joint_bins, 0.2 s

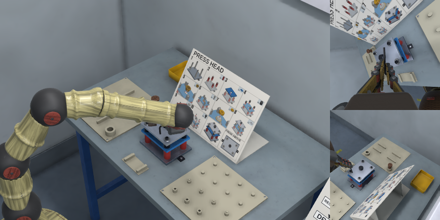R joints 36 2 27 86 46 70 -15, 597 -174 181, 43 53 -73, -46 -57 -68, 5. Torso joints 49. Base. Camera -514 -1050 1470, 59 47 -65, 62 -79 -1

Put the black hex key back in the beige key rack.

114 136 121 116 93 146 123 0 128 128 128 128
